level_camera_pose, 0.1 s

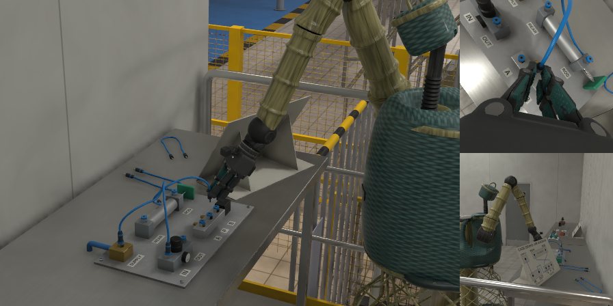R -13 915 1823, -55 82 -16, -27 0 96, 12. Base. Camera 1036, 1 40 92, 100 -3 0
R497729706445582484473500596012 B500500500

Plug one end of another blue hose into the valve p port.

R497731706445582485473500596000
